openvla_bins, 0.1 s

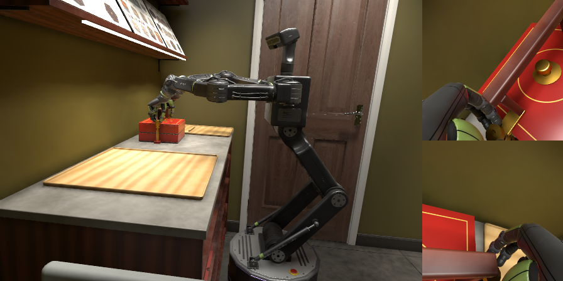R -264 -159 1634, -4 98 21, -84 -15 53, 37, tips 15 21 124, 24 73 125, 2 74 125, -10 41 61, -22 40 55. L -278 -109 1403, -4 98 22, 90 13 -41, 17, tips 15 -31 124, 22 -62 125, 6 -64 125, -10 -43 56, -22 -42 51. Base. Camera 1196, 4 -98 -22

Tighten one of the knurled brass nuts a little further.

128 128 130 129 123 127 98 128 128 128 128 128 128 130 128 128 128 128 129 128 127 129 128 128 128 128 128 128 5 128 128 128 128 128 128 128 128 128 128 128 128 128 128 128 128 128 128
